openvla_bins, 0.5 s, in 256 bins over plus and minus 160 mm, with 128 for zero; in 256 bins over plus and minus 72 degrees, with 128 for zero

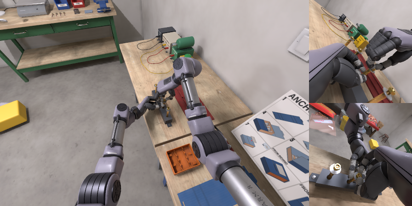R 50 -14 724, 0 62 78, -100 2 -2, 2, tips 16 33 109, 22 57 110, 5 44 74, -11 40 66, -27 38 59. L 41 5 744, 99 8 14, 3 78 -62, 4, tips 15 -37 124, 21 -57 125, 5 -56 125, -12 -41 60, -27 -39 54. Base. Head -16 52. Camera 1457, 0 -62 -78

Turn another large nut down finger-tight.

128 128 129 128 132 133 0 130 146 119 126 114 117 128 128 124 128 128 125 128 128 126 128 128 128 128 128 128 0 128 128 128 128 128 128 128 128 128 128 128 128 128 128 128 128 128 128 128 128
